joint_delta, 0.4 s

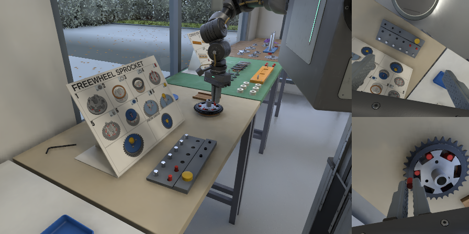R joints 89 62 -122 135 -65 -23 112, 310 -371 962, 0 0 -100, 72 -69 0, 9. L joints 138 7 -87 120 -69 45 -146, 316 16 1345, 0 0 -100, 0 100 0, 110. Torso joints 878. Base. Camera 296 588 1358, 17 -87 -45, -98 -19 0

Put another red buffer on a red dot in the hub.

R474577493450540496366491 L499501498500500499498500 B500500500
